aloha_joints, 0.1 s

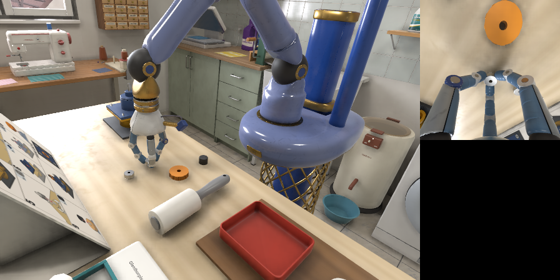R joints 13 36 3 101 -3 43 -17, 525 -83 22, 0 0 -100, 99 15 0, 19, tips 0 -16 146, 16 10 146, -16 9 147. Torso joints 558. Base. Camera 801 448 410, -60 -64 -48, -75 65 6
[0.225, 0.633, 0.060, 1.770, -0.047, 0.744, -0.291, 0.13, 0.000, -0.016, 0.146, 0.016, 0.010, 0.146, -0.016, 0.009, 0.147, 0.558, 0.000, 0.000, 0.000]

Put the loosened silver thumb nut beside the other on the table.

[0.224, 0.636, 0.060, 1.770, -0.047, 0.740, -0.291, 0.03, 0.000, -0.010, 0.143, 0.004, 0.006, 0.141, -0.002, 0.004, 0.141, 0.558, 0.000, 0.000, 0.000]
